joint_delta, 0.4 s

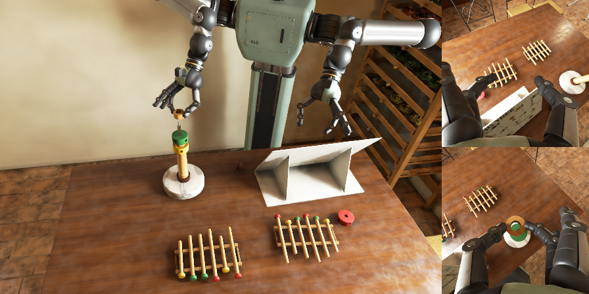R joints 124 30 -111 106 -71 -14 -104, 662 -155 380, 65 -7 -76, -6 -100 4, 27, tips 0 -23 144, 23 81 144, 0 22 146, -23 78 145. L joints 128 65 -109 127 -66 -18 -125, 592 279 403, 74 -7 -67, -9 -100 0, 66, tips 0 43 145, 23 -103 129, 0 -41 147, -23 -102 129. Torso joints 732. Base. Camera 1437 281 1036, -69 -25 -68, -36 93 2

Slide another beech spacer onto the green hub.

R477484469418539485465486t500525488i500500500m500459478r500500500 L502501501501498502501501t500501500i500500500m500500500r500500500 T499 B500500500
